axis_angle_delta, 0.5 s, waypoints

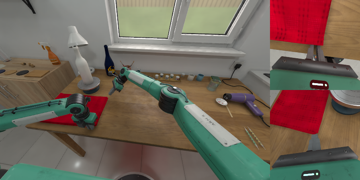R 648 271 796, -29 60 -74, 90 43 -1, 0. L 381 307 770, -1 0 -100, -2 -100 0, 10. Camera 139 14 1307, 74 10 -66, 13 -99 0

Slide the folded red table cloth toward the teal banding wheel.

right position: 0.0 0.0 0.1
left position: 2.0 1.2 1.7; rotation: -0.41 0.89 -0.21 0.1; gripper: 2.2
